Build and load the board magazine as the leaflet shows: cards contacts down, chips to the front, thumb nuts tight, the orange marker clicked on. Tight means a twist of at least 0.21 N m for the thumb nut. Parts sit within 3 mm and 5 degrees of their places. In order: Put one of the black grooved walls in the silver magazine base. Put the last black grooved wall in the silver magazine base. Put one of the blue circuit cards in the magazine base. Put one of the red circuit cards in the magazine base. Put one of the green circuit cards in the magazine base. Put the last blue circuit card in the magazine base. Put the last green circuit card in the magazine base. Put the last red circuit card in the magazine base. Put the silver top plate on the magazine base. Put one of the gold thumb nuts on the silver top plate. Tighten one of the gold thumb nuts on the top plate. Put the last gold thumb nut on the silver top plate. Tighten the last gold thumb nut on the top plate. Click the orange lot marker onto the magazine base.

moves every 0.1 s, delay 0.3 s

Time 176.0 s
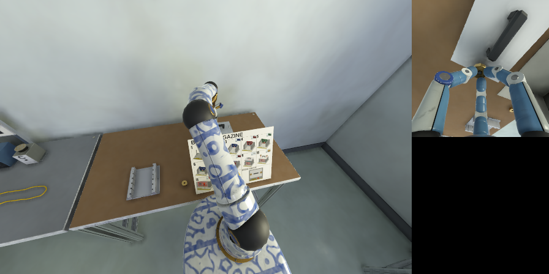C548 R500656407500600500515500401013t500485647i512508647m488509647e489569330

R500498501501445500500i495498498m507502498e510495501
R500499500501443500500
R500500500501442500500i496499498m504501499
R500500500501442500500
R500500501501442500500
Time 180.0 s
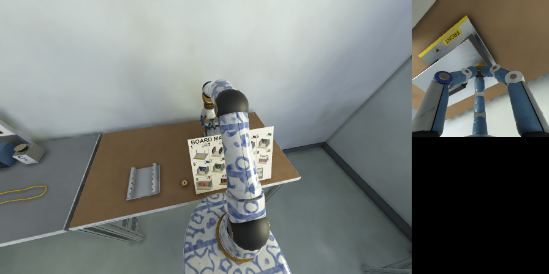C548 R499656408500600501450499587011t500485647i512504646m488505646e510562333

R499505501499560501500i503507502
R500505500499560500500t500502499i504507502m497504502
R500505500499559500500i505506502
R500505501500559500500i505505502
R500505501500560500500i505504502m496502502
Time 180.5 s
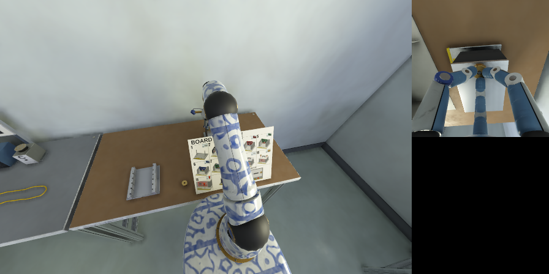C548 R499656408500600500552500585011t500485647i510507646m488507646e503563332

R500505500499560501500t500499500i505504502
R500505500499559501500i505503502m496500502
R500505500499559500500i505502503m495499503
R500505500499560500500i506502503
R499504500499560500500m495499503
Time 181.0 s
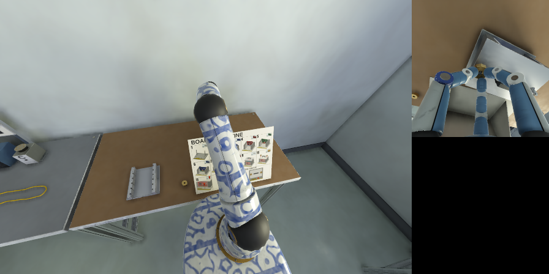C548 R500656408500600500600500495012t500487646i511509646m489510646e497565331

R499505500499559501500e484510499
R499505500499555501500m494497502
R499505500500536500500i505503502m493497502
R499505501500515500500m493497502
hold
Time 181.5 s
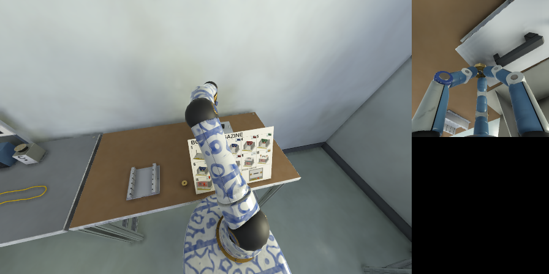C548 R500656407500600500544500410013t500486646i512507647m489510647e490568330

Rm492497501
R499504501
R499500501m492496501
R499496501500497500500
R500496501501477500500m497499501
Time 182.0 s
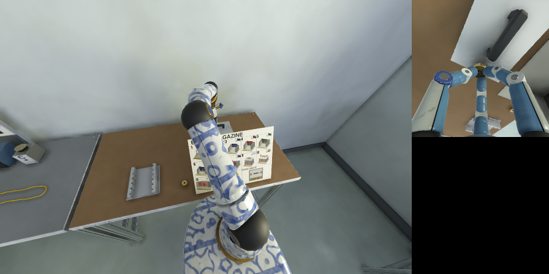C548 R500656407500600500514500401013t500486646i513507646m489509647e488570330

R500497500501456500500i500499500m504502499
R500498500501445500500i497498498m505502499
R500499501501442500500i496497498m505502499
R500500500501442500500
R500500500501442500500
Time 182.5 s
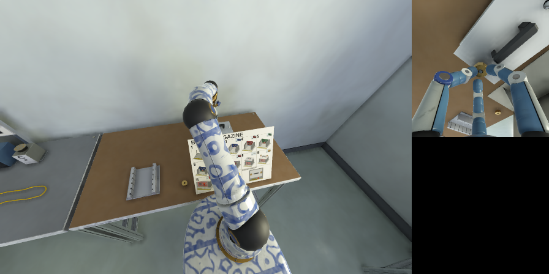C548 R500655407500600500545500411019t500486646i517510649m482505648e490568329

R500500501501442500500
R500500501501443500500
R500500500501443500500
R500500500501442500500
R500500500500442500500
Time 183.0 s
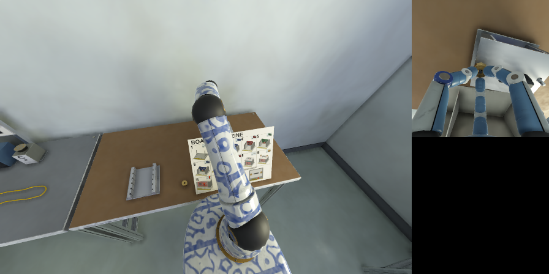C548 R500655407500600500600500497013t500486646i513507647m487507647e497565330

R500500501500442500500
R500500501501443500500
R500500500501442500500
R500500500501442500500
R500500500500442500500
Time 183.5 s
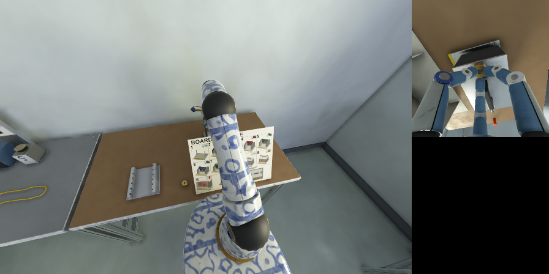C548 R499655407500600500551500586013t500486646i513507647m487507647e504563331

R500500500500443500500
R500501500500443500500
R500501500501442500500
R500500500501442500500
R500500500501442499500
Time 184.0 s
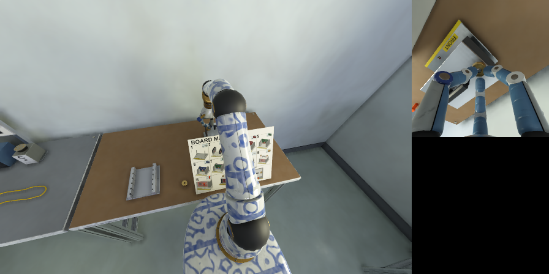C548 R499655408500600500450500586013t500486646i513507647m487507647e511562332

R501500500500443499500
R501500500500442500500
R501500500500442500500
R500500500501442500500
R500501500501446500500
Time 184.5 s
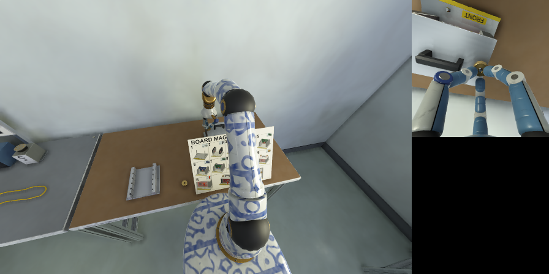C548 R499655408500600500400500498013t500486646i513507647m487507647e517563334

R500505500500466500500
R500508500500492500500
R499507500500522500500
R500507500500545500500
R500507501499557500500i499502501
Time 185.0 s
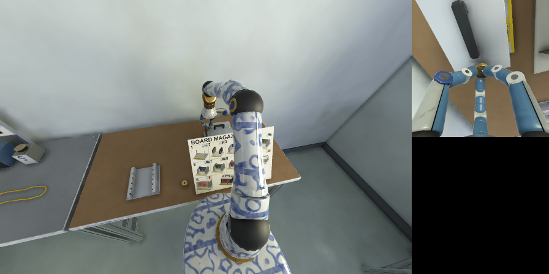C548 R499656408500600500442500418013t500486646i513507646m487507647e523564335

R499507501499559500500
R499506501499560500500i498504501
R499506501500560500500i498505502m499502502
R499506501500560500500e482499498
R499506501499559500500i498506502m498503502
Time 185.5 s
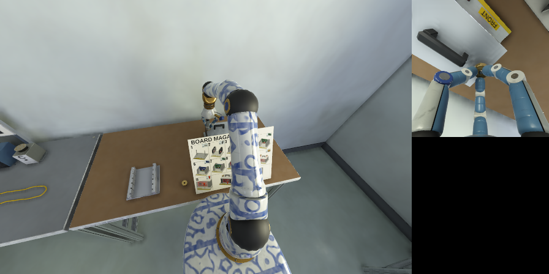C548 R499656408500600500403500478012t500486646i514504646m488506646e519563335

R499506501499559500500i498507502m498504502
R499506501499560500500i499508502
R499505500499560500500t500501500i500508502
R499505501499559500500i501508503m497505503
R499505501499559500500i502507503m497505503
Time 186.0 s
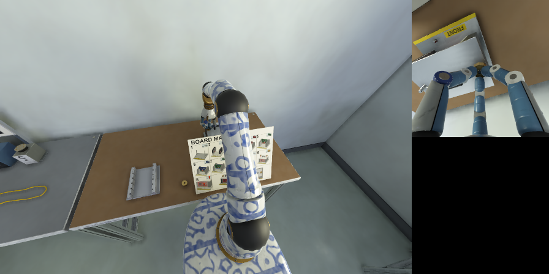C548 R499656408500600500433500574010t500485647i512504646m489505646e511563333

R499505501500560500500i503507503
R499505501500560500500i504506503m496505503
R500506500499559501500i505505503
R500506500499559501500t500502499m494501502
R500506500499560501500i506504502
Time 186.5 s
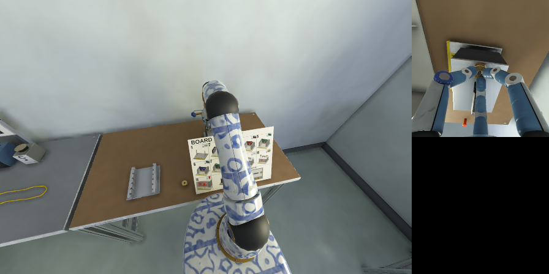C548 R499656408500600500533499594011t500485647i509508646m490508646e504563332

R500505500499560501500
R500505499499560501500i507503502m494499503
R499505499499559500500t500499500i508503502m493499503e483508499
R499505499499559500500m493498503e483509499
R499504500499559501500i508503503m492498503e485508499
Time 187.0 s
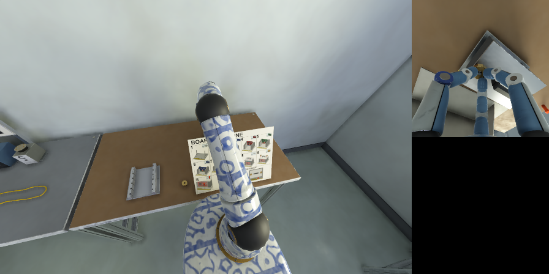C548 R500656408500600501599500516012t500486646i510509646m490511646e498565331

R499504500499560501500i507502503m491498503
R500505499499560500500m491497503
R500505498499556501500i502507502m493497502
R500505499499536501500i502507503
R500505500499515501500i501507503
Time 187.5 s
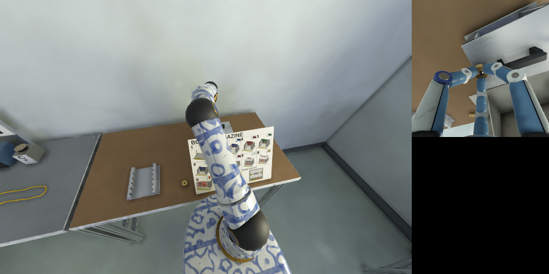C548 R500656408500600501563501422016t500486646i518502647m488509647e491568330

Ri501508503
Ri501508502
Rm496500501
Ri502507502m497501501
Rm498501501
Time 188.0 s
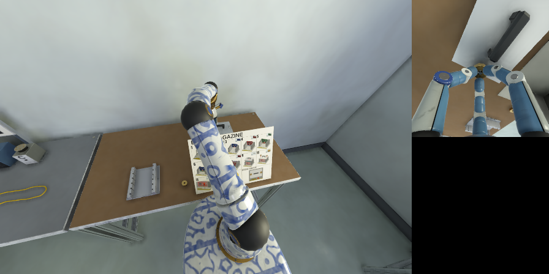C548 R500656407500600500515500401014t500486646i513506647m485506647e487570330

R499504500m499502501
R499501500i502506502
R500497500500498500500m500502501
R500496499501478500500i501505502m500502501
R500497500501456500500i500500501m502501499
R500498500501444500500i499496499m503500499
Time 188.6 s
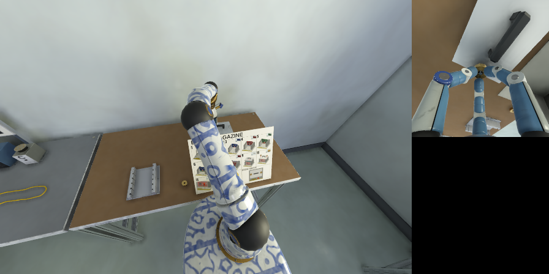C548 R500656407500600500515500401015t500486646i513508647m485506647e488570330

R500499501501442500500i498495498
R499499500501442500500i499496498
R500500500501442500500
R500500501501442500500
R500501500501443500500
